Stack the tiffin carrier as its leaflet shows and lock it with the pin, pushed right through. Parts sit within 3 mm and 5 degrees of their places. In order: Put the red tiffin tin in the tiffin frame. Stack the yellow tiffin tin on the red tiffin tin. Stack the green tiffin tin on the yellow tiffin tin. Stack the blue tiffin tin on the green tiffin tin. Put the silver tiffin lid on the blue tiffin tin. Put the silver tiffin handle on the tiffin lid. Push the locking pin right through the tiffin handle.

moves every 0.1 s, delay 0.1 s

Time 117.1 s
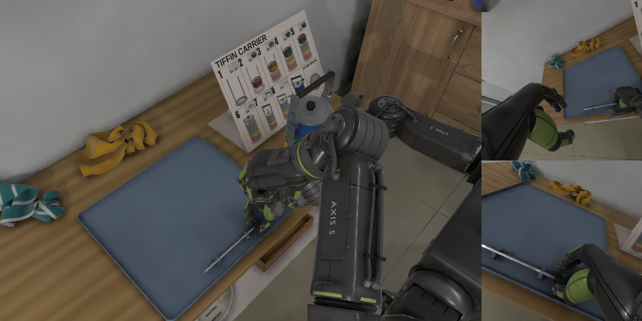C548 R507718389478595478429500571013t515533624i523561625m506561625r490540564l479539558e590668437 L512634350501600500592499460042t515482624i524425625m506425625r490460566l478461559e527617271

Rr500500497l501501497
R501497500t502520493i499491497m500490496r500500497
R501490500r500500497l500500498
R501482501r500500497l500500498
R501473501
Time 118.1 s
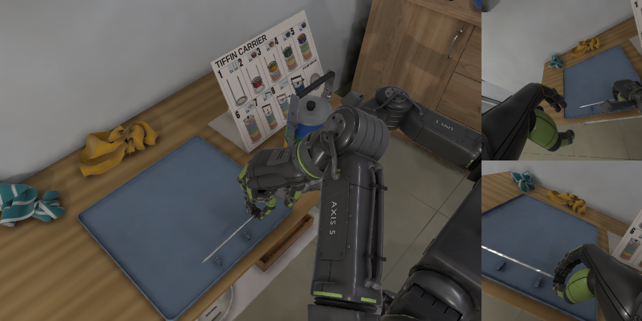C548 R508703389478595478429500571012t515533624i524561625m507560625r491541558l479541552e591660436 L512634350501600500592499460042t515482624i524425625m506425625r490460566l478461559e527617271

hold
R511491504501500501500r500501499
R524483508502500502500
R535475511502500503500
R543471513503500504500
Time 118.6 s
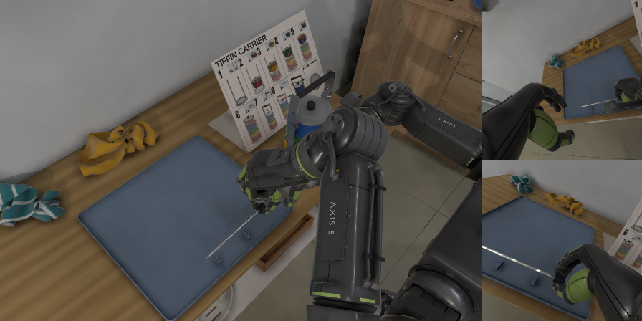C548 R514698391477595480429497571012t515533624i524561625m507560625r490542556l478541551e597656442 L511634350501600500592499460042t515482624i524425625m506425625r490460566l478461559e527617271

R545469514504500504500
R545469514504500503500
R545469515503500503500
R545469517503501503500
R546469519504501503500
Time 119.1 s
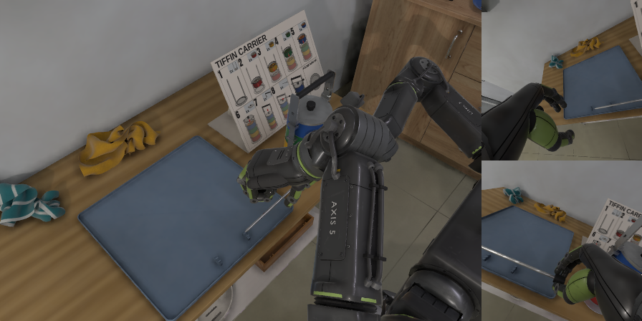C548 R538682400469594486430487571012t515533624i524561625m507560625r490542556l478541551e615646453 L512634350501600500592499460042t515482624i524425625m506425625r490460566l478461559e527618271

R545469520504500503500
R544469522504500503500
R543470525504500504500
R541471529504500504500
R540472532505500503500
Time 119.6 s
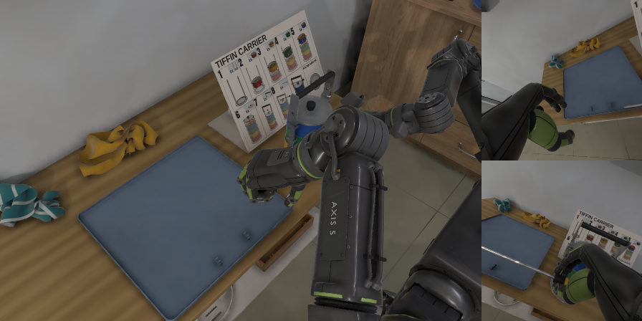C548 R561666412462592494432477570012t515533624i524561625m507560625r490542556l478541551e642643460 L512634350501600500592499460042t515482624i524425625m506425625r490460566l478461559e526618271

R537474535505500503500
R534478538504500504500
R532482541504500504500
R530486544505500504500
R527492548505500505500
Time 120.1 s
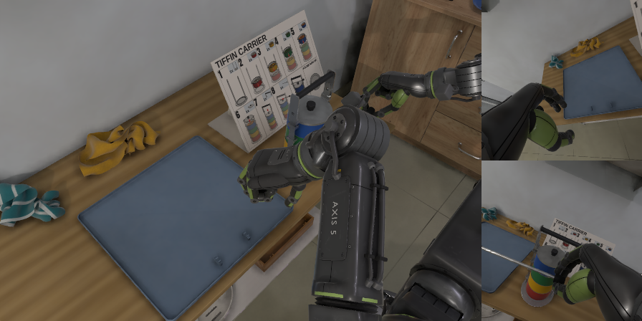C548 R579654433455589502434466567012t515533624i524561625m507560625r490542556l478541551e674653460 L512634350501600500592499460042t515482624i524425625m506425625r490460566l478461559e526618271

R525498550505500505500
R521503552505501505500
R518506552504501504500
R515509552504500504500
R513510552503500505500
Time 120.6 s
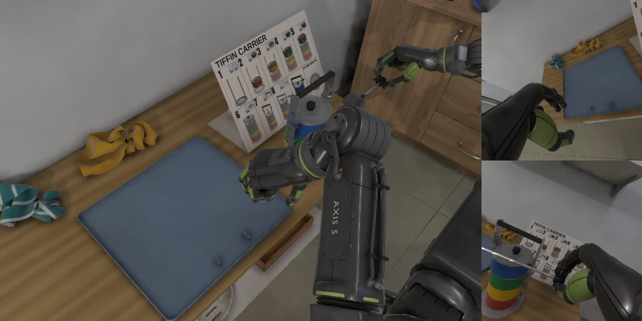C548 R591654461448585509438455564012t515533624i524561625m507560625r490542556l478541551e698665450 L512634350500600500592500460042t515482624i524425625m506425625r490460566l478461559e526618271

R512511552503499505500
R511512553503499505500
R508513552502499506500
R504512546502500506500t503520493r500501499
R497509529502500504500
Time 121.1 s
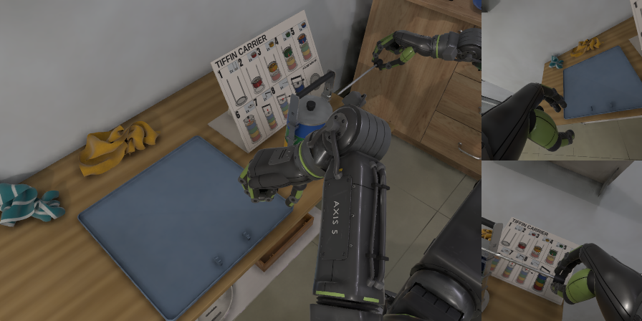C548 R596661490439579512442446561012t515533624i524561625m507560625r490542556l478541551e705667445 L512634350500600500592500460042t515482624i524425625m506425625r490460566l478461559e526618271

R491506511502499503500
R492502501
hold
hold
hold
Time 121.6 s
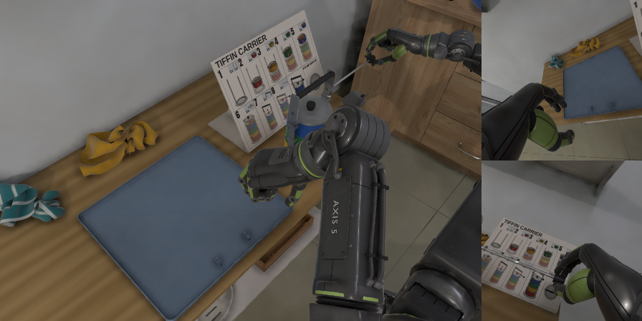C548 R594663495436576513443443559012t515533624i524561625m507560625r490543556l478541551e703667446 L512634350500600500592500460042t515482624i524425625m506425625r490460566l478461559e526618271

hold
hold
R498499499
R497499499
hold
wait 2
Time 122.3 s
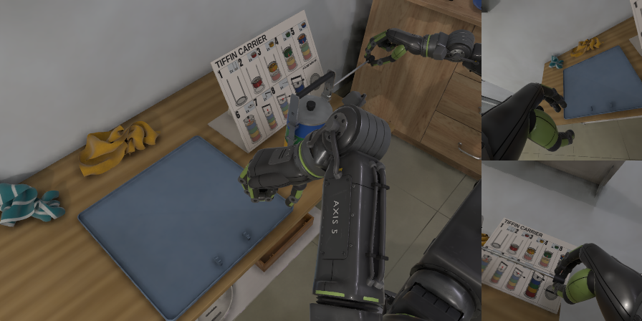C548 R593663495436576513443443559012t515533624i524561625m507560625r490543556l478541551e703667446 L512634350500600500592500460042t515482624i524425625m506425625r490460566l478461559e526618271

R498499499499500501500
R497499499499499502500
R496499497
R495498496499499501500
R494498495
R494499495
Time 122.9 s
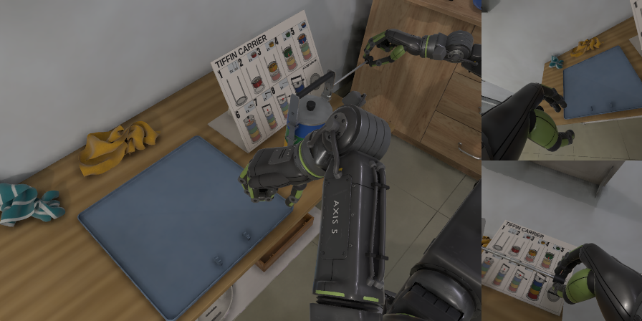C548 R592663493435575510444443559012t515533624i524561625m507560625r490543556l478541551e702667447 L512634350500600500592500460042t515482624i524425625m506425625r490460566l478461559e526618271

R494499494
R494499495
R496499497
hold
hold
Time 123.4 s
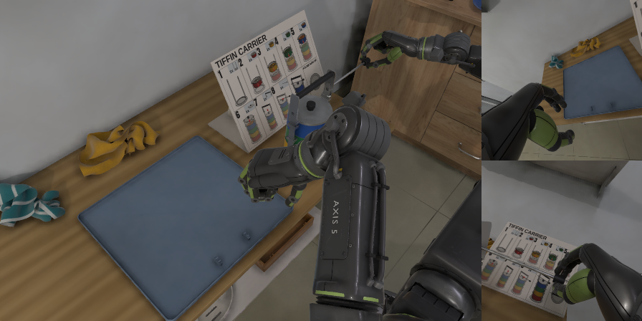C548 R589663491435575510444442559012t515533624i524561625m507560625r490543556l478541551e702667448 L512634350500600500592500460042t515482624i524425625m506425625r490460566l478461559e526618271

R492500493
R485500486
R481500483
R481499483
R481499482
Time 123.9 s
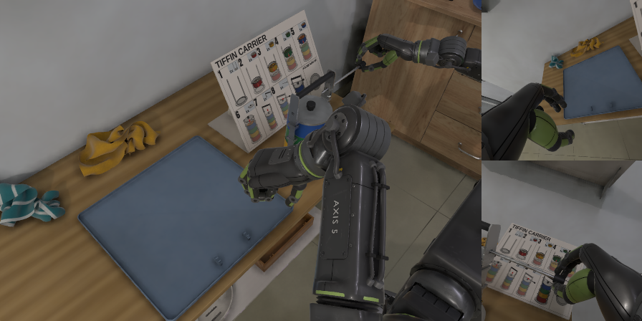C548 R583663485435575510444442559012t515533624i524561625m507560625r490543556l478541551e698668451 L512634350500600500592500460042t515482624i524425625m506425625r490460566l478461559e526618271

R481500482
R481500483
R481499483e485497509 Le500501500
R481499482
R482499482
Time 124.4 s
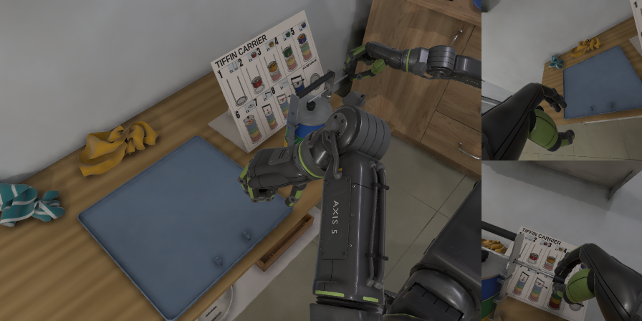C548 R573663476435575511444442559012t515533624i524561625m507560625r490543556l478541551e690667456 L512634350500600500592500460042t515482624i524425625m506425625r490460566l478461559e526618271

R483500484
R485500487
R491500493
hold
hold
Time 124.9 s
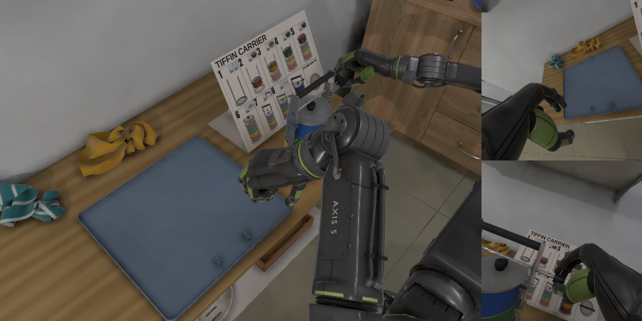C548 R566663470435575511444442559012t515533624i524561625m507560625r490543556l478541551e684667459 L512634350500600500592500460042t515482624i524425625m506425625r490460566l478461559e527618271

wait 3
R500500500
hold
hold
R500499500501500499500
R500499500501501498500
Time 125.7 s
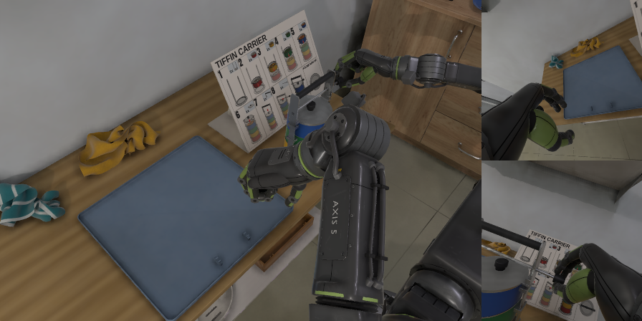C548 R566663470435575511443442559012t516533624i524561625m507560625r490543556l478541551e684667459 L512634350500600500592500460042t515482624i524425625m506425625r490460566l478461559e526618271

R500498499501501498500
R500498499502501499500
R500498499502501499500
R500499499501501499500
hold
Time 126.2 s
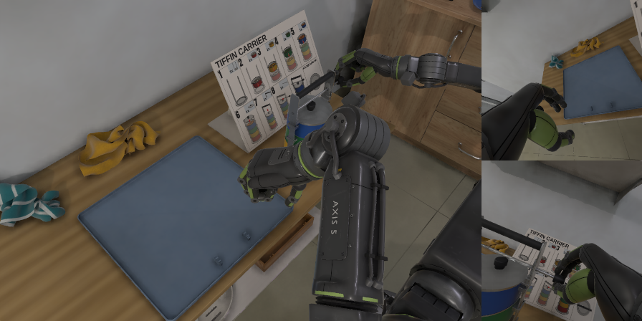C548 R567663469437576514443442559012t516533624i524561625m507560625r490543556l478541551e683667459 L512634350500600500592500460042t515482624i524425625m506425625r490460566l478461559e526618271

R500499500
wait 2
R499499499
R497499498501500499500
R495499496
R494500495
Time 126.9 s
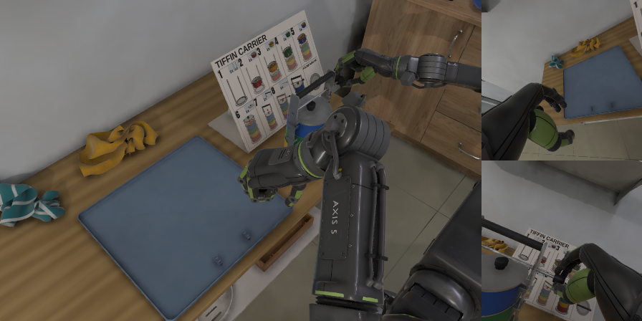C548 R566663469438577515443442558012t516533624i524561625m507560625r490543556l478541551e681666460 L512634350500600500592500460042t515482624i524425625m506425625r490460566l478461559e526618271

R493500494
R493500494
R496500496
hold
hold
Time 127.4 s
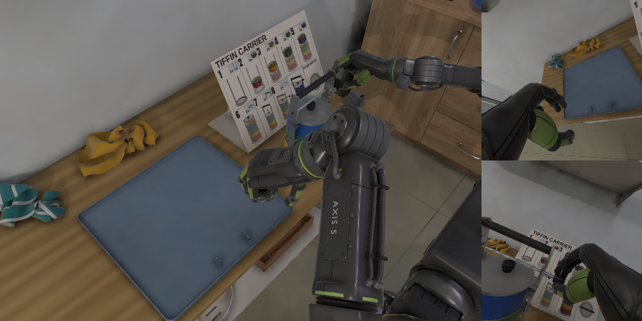C548 R563663466438577515443442558012t516533624i524561625m507560625r490543556l478541551e678666461 L512634350500600500592500460042t515482624i524425625m506425625r490460566l478461559e527618271

Rt501515495i499493498m499492496
Rt500505499i500498500m500497499
Rt500499500i500501500m500501500
Rt500497500i500503500m500503500
Rt500495500i500505500m500505500
Rt500490500i500510500m500510500r500498504l500500503
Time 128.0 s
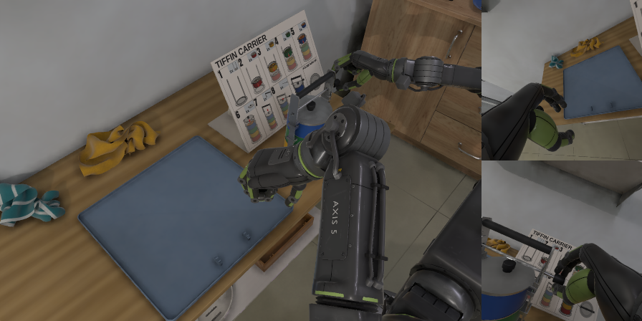C548 R563663466438577515443442558019t516530624i524564625m506563626r490543556l478541551e678666461 L512634350500600500592500460042t515482624i524425625m506425625r490460566l478461559e526618271

Rt500492500i500507500m500508500r500499504l500499503
Rt500496500i500503500m500504500r500498507l501498506
Rl500499504
Rr500500504l500500503
Rr500500502l500500502
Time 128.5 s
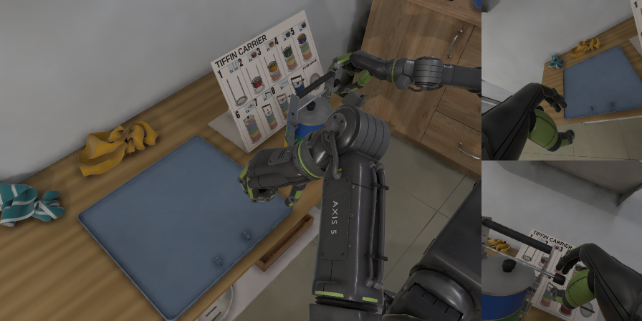C548 R563663466438577515443442558032t515523625i524570625m507571626r490541563l478540557e678666461 L512634350500600500592500460042t515482624i524425625m506425625r490460566l478461559e526618271

Rr500500502
R501499501
R507499507r500500502l500500501
R514500512
R518502511
R517505507l501499501
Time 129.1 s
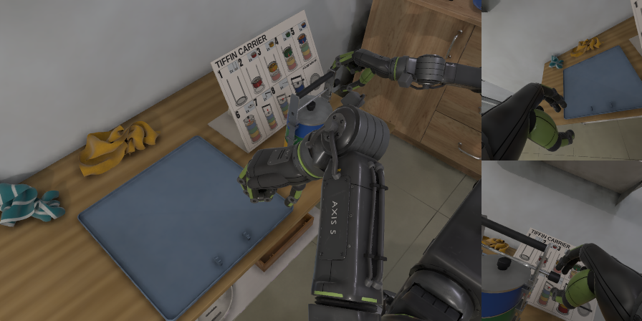C548 R567663470438577515443443558032t515523625i524570625m507571626r490541566l478540559e684667458 L512634350500600500592499460042t515482624i524425625m506425625r490460566l478461559e526618271

R513508499
R508509491
R501506490
R496502492
R494500493
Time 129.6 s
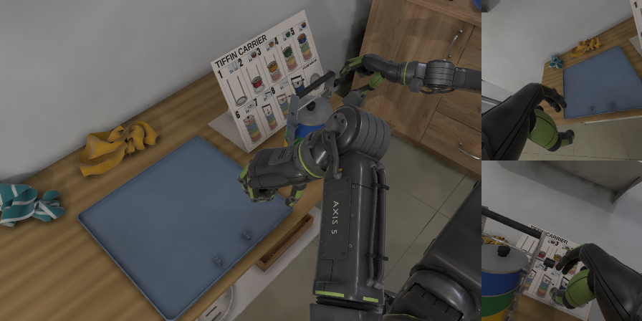C548 R572667468438577515443442558032t515523625i524570625m507571626r490541567l479539560e688668457 L512634350500600500592500460042t515482624i524425625m506425625r490460566l478461559e526618271

R493499494500499500500
R493499494
R494500495
R496500496
hold
